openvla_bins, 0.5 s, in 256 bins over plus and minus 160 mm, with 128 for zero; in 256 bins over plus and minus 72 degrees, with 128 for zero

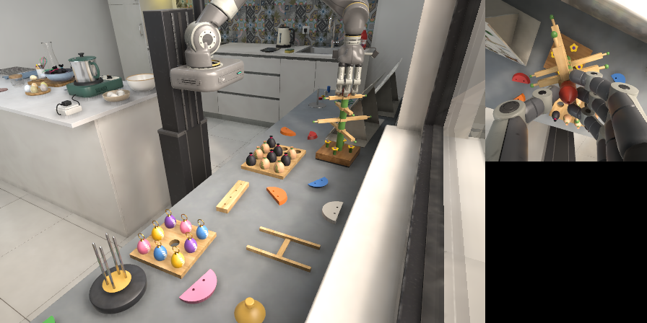R 413 -289 1230, 3 88 48, -18 48 -86, 22, tips 0 -21 175, 30 13 176, 0 24 179, -30 14 175. Base. Camera 1451, -3 -88 -48

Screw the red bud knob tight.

129 127 128 129 147 138 12 128 127 129 128 128 128 128 128 128 128 128 128 128 128 128
